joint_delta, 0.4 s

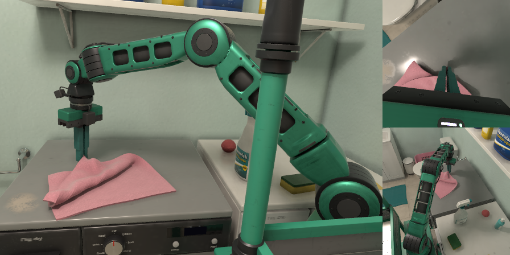R joints -55 44 5 66 12 66 -1, 682 561 892, 3 4 -100, 74 -67 0, 5. Camera -219 408 1266, 94 -21 -28, -20 -98 7

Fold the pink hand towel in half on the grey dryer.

R503435509566507446510498
